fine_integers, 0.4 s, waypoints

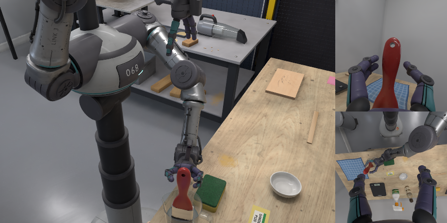R 275 -19 1320, 0 0 -100, 0 100 0, 83, tips 0 -50 96, 8 49 97, -8 49 97. L 375 -172 1081, 38 -81 46, -91 -41 4, 41, tips 0 26 96, 8 -25 97, -8 -26 97. Camera 567 -547 1585, -42 68 -60, 85 52 0
27508,-1917,132008,-15,31414,2,8320,0,-4983,9610,760,4899,9687,-760,4899,9687,37496,-17220,108147,10904,-6611,17372,4066,0,2622,9584,760,-2546,9680,-760,-2603,9655

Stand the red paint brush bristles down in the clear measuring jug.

27506,-1896,132009,-15,31411,0,8320,0,-4982,9610,760,4898,9687,-760,4898,9687,35901,-13633,107748,10902,-6614,17377,4105,0,2623,9585,760,-2535,9677,-760,-2576,9645
